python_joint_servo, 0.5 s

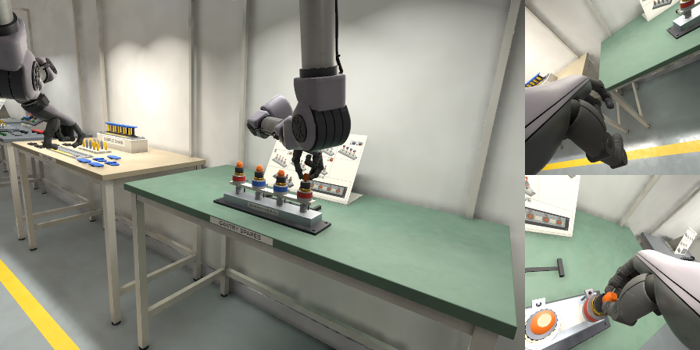R joints -4 10 95 -26 -100 102, 347 -442 1021, 0 -1 -100, -25 -97 1, 12, tips 15 34 123, 22 61 125, 5 61 124, -12 43 56, -28 40 51. L joints 32 6 67 32 -73 -47, 627 248 1066, 0 0 -100, -74 68 0, 26, tips 16 -18 109, 23 -75 110, 5 -43 74, -11 -40 66, -27 -38 59. Torso joints 717. Base. Camera -463 45 1235, 90 -38 -23, -38 -93 5
right.servo_j([-0.064, 0.180, 1.664, -0.457, -1.753, 1.772])
right.gripper.move(0.012)
right.move_thumb(0.015, 0.034, 0.123)
right.move_index(0.022, 0.061, 0.125)
right.move_middle(0.005, 0.061, 0.124)
right.move_ring(-0.012, 0.043, 0.056)
right.move_little(-0.028, 0.040, 0.051)
left.servo_j([0.563, 0.106, 1.173, 0.554, -1.277, -0.817])
left.gripper.move(0.026)
left.move_thumb(0.016, -0.018, 0.109)
left.move_index(0.023, -0.075, 0.110)
left.move_middle(0.005, -0.043, 0.074)
left.move_ring(-0.011, -0.040, 0.066)
left.move_little(-0.027, -0.038, 0.059)
torso.move(0.717)
base.move(0.000, 0.000, 0.000)

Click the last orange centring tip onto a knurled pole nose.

right.servo_j([-0.064, 0.172, 1.637, -0.459, -1.730, 1.783])
right.gripper.move(0.000)
right.move_thumb(0.019, 0.065, 0.109)
right.move_index(0.020, 0.042, 0.118)
right.move_middle(0.005, 0.046, 0.116)
right.move_little(-0.028, 0.041, 0.051)
left.servo_j([0.562, 0.107, 1.176, 0.555, -1.279, -0.816])
left.move_index(0.024, -0.075, 0.110)
left.move_middle(0.005, -0.043, 0.073)
left.move_ring(-0.012, -0.040, 0.065)
